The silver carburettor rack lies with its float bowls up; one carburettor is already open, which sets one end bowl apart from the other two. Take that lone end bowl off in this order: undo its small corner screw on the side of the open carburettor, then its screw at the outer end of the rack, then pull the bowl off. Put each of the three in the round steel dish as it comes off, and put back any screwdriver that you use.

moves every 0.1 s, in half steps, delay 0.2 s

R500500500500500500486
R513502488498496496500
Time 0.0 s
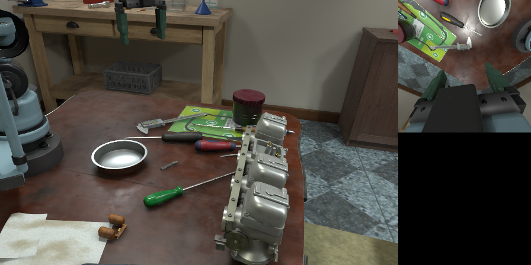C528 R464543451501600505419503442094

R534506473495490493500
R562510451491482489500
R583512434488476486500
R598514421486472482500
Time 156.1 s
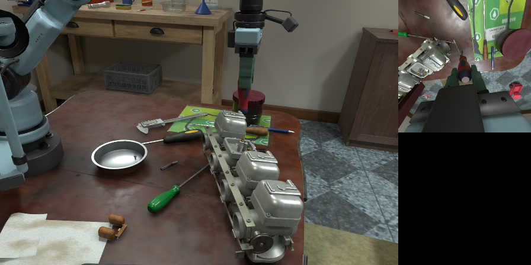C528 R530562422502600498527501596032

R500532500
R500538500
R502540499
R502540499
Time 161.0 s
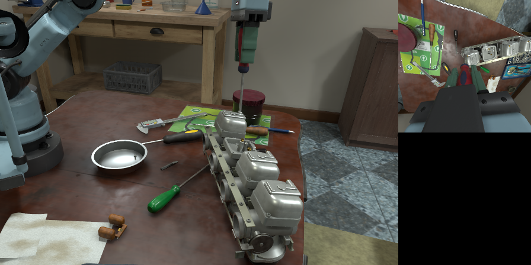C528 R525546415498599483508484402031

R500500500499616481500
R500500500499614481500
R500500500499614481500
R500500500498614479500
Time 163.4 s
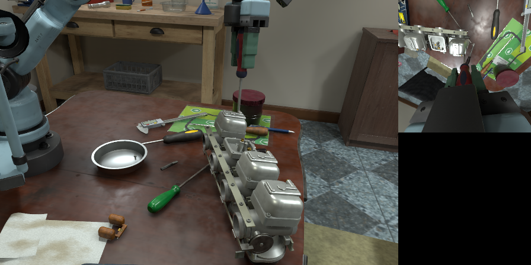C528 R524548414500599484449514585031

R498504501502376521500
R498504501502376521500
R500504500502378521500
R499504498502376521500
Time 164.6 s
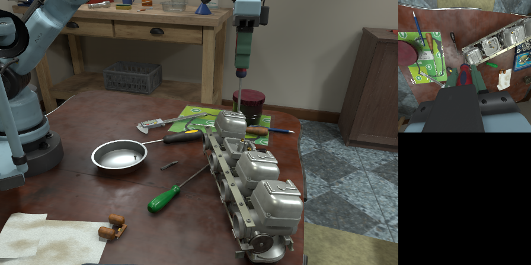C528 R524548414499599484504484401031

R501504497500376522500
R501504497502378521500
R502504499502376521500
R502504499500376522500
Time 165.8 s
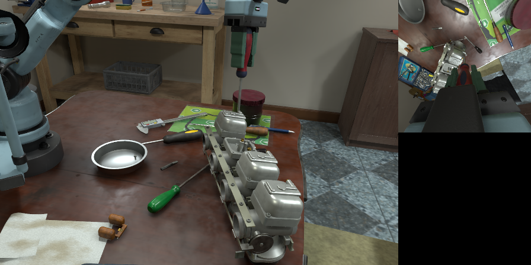C528 R524548414500599484563513577031

R502498499501500502500
R504492498500506500500
R502490499500546494500
R500494500498592486500
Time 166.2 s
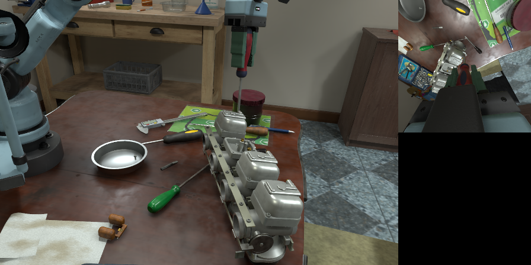C528 R524548414499599484562513577031

R500498500499616481500
R500500500498620479500
R498500501498620479500
R498498501499622481500
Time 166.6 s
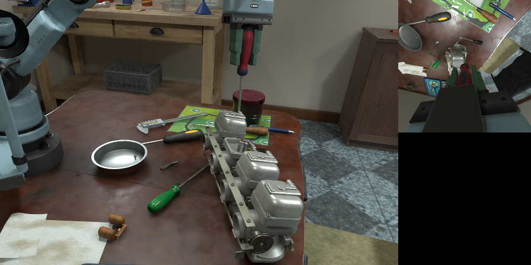C528 R524547414499599484597505525031

R498498501499620481500
R500500500499622481500
R500500500499622481500
R500500500499620481500
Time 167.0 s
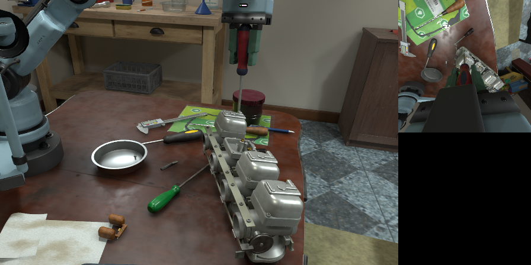C528 R524547414498599484582492443031

R498500501498622479500
R499500503498620479500
R501498502499620481500
R501498502499620481500
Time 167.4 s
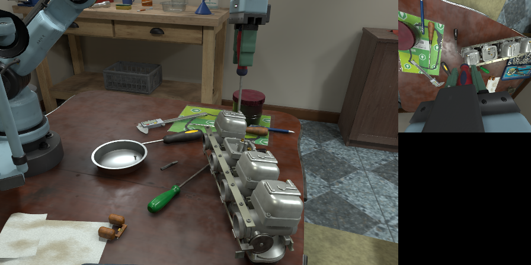C528 R524547414498599484509484402031

R500500500499620481500
R501500502498622479500
R503500501498622479500
R502500499498622479500
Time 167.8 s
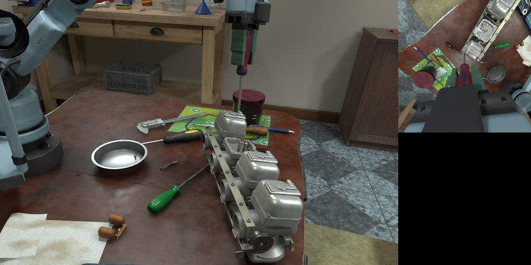C528 R524547414498599485430488429031

R500500500498620479500
R500498500498620479500
R500498500501620480500
R502500499499614481500
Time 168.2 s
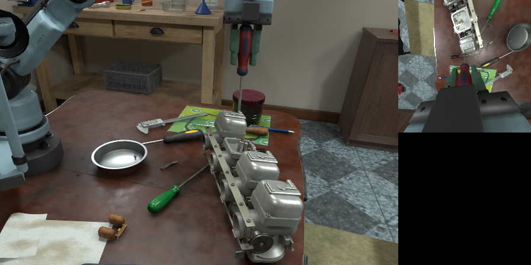C528 R524547415499599484400500508031

R502500499499574487500
hold
hold
R500500500500500500500
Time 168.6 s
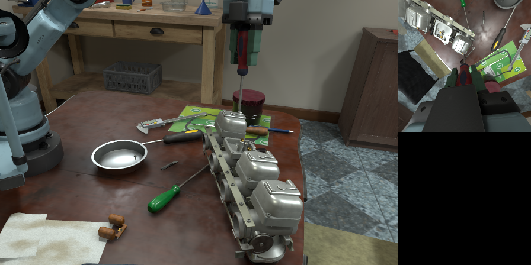C528 R525547414500599484425510566031

hold
R497502499498502501500
R496508495492502501500
R497510497491476506500
R499506498496428512500
R501504497499394518500
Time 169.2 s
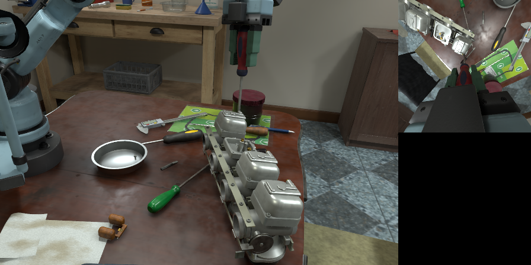C528 R524548414499598482426511567031

R502504499499382520500
R500504500502378521500
R501500502502378521500
R501500502504380520500
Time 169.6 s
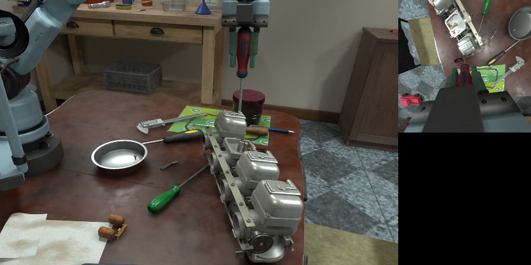C528 R524549414501598481401503510031

R500500504504380520500
R498500501502378521500
R498498501502378521500
R498498501502380521500
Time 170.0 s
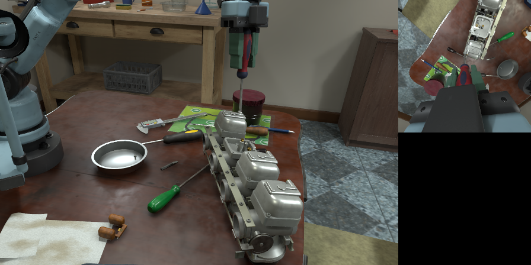C528 R524549414502599484428491431031

R498500501502380521500
R498500501501378519500
R498500501503380518500
R498500501502378521500
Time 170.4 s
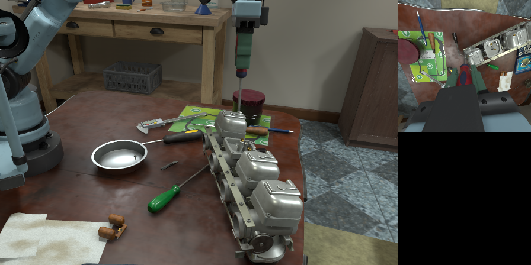C528 R524549415500599487507487401031

R499498498502380521500
R499498498501380519500
R499500498503378518500
R498500501501378519500
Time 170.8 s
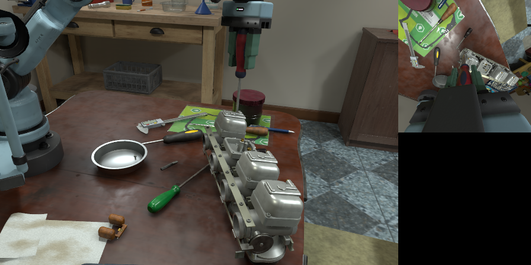C528 R524549415497599488580495440031

R499498498501378519500
R499498498501380519500
R501500497499378520500
R501500497500404515500
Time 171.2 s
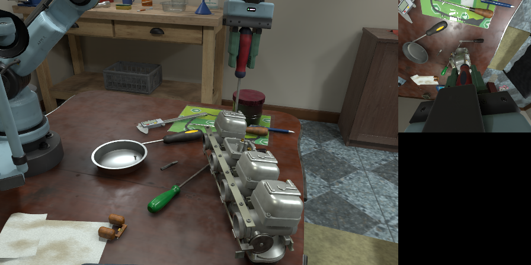C528 R523548415495599486597508522031

R500498496499450509500
hold
hold
R499500498
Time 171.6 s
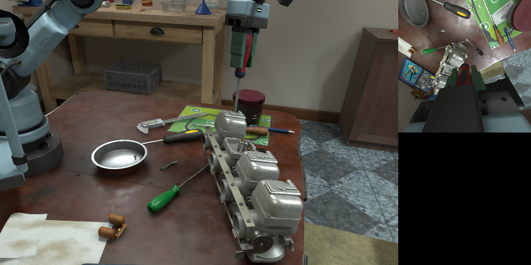C528 R524548414494599485563515576031

hold
hold
R502492499
R502486499497508499500
R502488499497546493500
